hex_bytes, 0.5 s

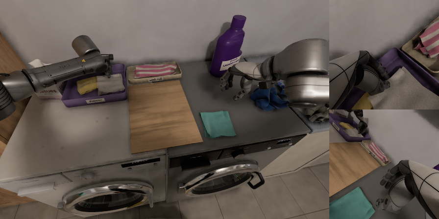R 235 388 419, -5 100 9, -48 -10 87, 36, tips 14 25 134, 25 77 135, 7 77 135, -11 78 131. L -296 515 689, 0 100 -1, 8 -1 -100, 0, tips 18 -45 133, 25 -61 135, 6 -61 136, -11 -56 131. Base. Head 0 49. Camera 551, 0 75 66, 100 0 0

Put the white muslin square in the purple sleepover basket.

800800800800800800A798008008008008008008008008008008008007F87EA80F81C8077FBFFF7FA8588268057E280E8047E980D8007F1801800800800800800
